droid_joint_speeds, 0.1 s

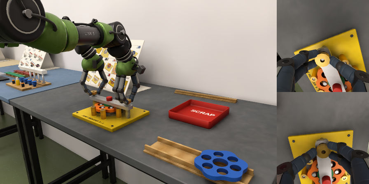R joints -15 12 75 -11 -52 -161, 578 -105 940, -7 0 -100, -100 0 7, 20, tips 0 -19 145, 12 17 146, -12 18 146. L joints -13 13 73 11 -51 161, 577 91 937, -7 3 -100, 88 -46 -7, 20, tips 0 20 145, 12 -17 146, -12 -17 146. Torso joints 843. Base. Camera 16 -675 1202, 71 65 -29, 67 -75 -4

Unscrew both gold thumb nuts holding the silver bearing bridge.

[-0.07, 0.03, -0.03, -0.47, -0.16, 0.83, 0.95, 0.000, -0.075, 0.025, 0.000, 0.055, 0.020, 0.000, 0.060, 0.020, 0.06, 0.04, -0.03, 0.46, -0.17, -0.82, 0.95, 0.000, 0.070, 0.020, 0.000, -0.061, 0.020, 0.000, -0.050, 0.015, 0.000, 0.000, 0.000, 0.00]
